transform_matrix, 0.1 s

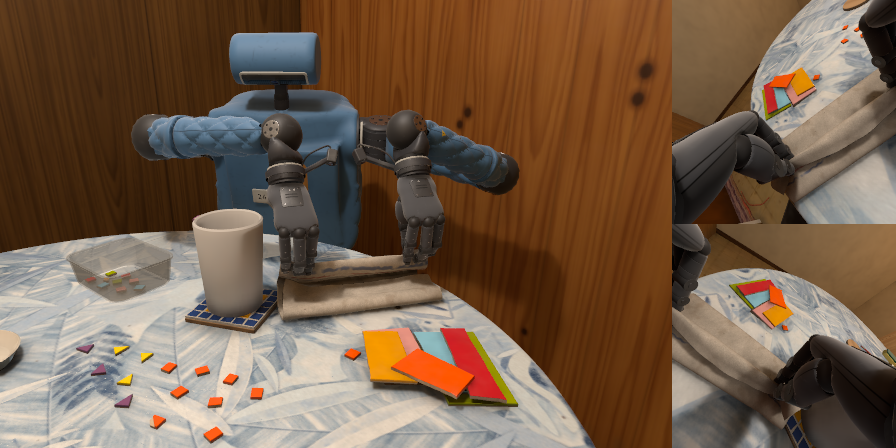R 657 114 824, -11 -3 -99, 95 30 -11, 0, tips 16 38 125, 24 52 125, 6 52 125, -13 47 121. L 600 296 824, -10 -3 -99, -95 -30 11, 0, tips 16 -38 125, 24 -53 126, 6 -52 125, -13 -47 121. Camera 1354 215 1140, -94 -6 -33, -6 100 0
right matrix: -0.307 0.946 -0.108 0.657 0.952 0.305 -0.032 0.114 0.003 -0.112 -0.994 0.824; gripper: 0.000; thumb: 0.016 0.038 0.125; index: 0.024 0.052 0.125; middle: 0.006 0.052 0.125; ring: -0.013 0.047 0.121
left matrix: 0.304 -0.947 -0.104 0.600 -0.953 -0.302 -0.033 0.296 0.000 0.109 -0.994 0.824; gripper: 0.000; thumb: 0.016 -0.038 0.125; index: 0.024 -0.053 0.126; middle: 0.006 -0.052 0.125; ring: -0.013 -0.047 0.121

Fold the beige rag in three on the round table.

right matrix: -0.306 0.936 -0.173 0.680 0.952 0.301 -0.054 0.122 0.001 -0.181 -0.983 0.809; thumb: 0.022 0.077 0.105; index: 0.022 0.029 0.114; middle: 0.006 0.042 0.120
left matrix: 0.303 -0.938 -0.170 0.622 -0.953 -0.297 -0.059 0.303 0.005 0.180 -0.984 0.810; thumb: 0.022 -0.077 0.105; index: 0.022 -0.029 0.115; middle: 0.006 -0.040 0.119
